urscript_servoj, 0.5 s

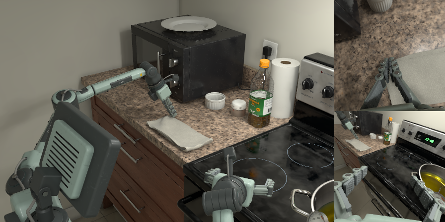R joints 124 80 -84 127 -81 55 22, 511 -194 193, 74 52 -42, 57 -82 0, 116. L joints 117 49 -113 54 -76 71 3, 746 469 21, 45 0 -89, 0 -100 0, 2. Torso joints 251. Camera -81 -768 804, 48 74 -46, 84 -55 -2
servoj([2.1603, 1.4006, -1.4612, 2.2207, -1.4178, 0.9558, 0.3767]) # right
rq_move(0) # right
servoj([2.0339, 0.8530, -1.9790, 0.9489, -1.3268, 1.2430, 0.0553]) # left
rq_move(251) # left
set_torso([0.251])

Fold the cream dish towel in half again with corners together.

servoj([1.9748, 0.9071, -1.8819, 0.8708, -1.1717, 1.2395, -0.0204]) # left
rq_move(255) # left
